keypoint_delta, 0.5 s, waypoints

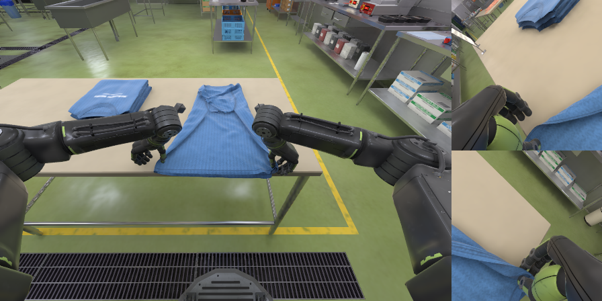R 171 473 367, -17 99 -2, 98 17 14, 0, tips 17 43 122, 23 57 126, 4 58 125, -13 51 121, -28 53 109. L -246 460 389, -1 100 0, 96 1 -29, 37, tips 15 -22 124, 21 -74 125, 4 -74 125, -12 -74 122, -28 -77 109. Base. Head 0 47. Camera 1302, 0 73 68, 100 0 0

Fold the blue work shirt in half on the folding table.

R500501500500500500500500500t502525487i497482493m501492496l500500500 L498528495496501502504501500t500500501i500502500m500502500r500502500l500503500
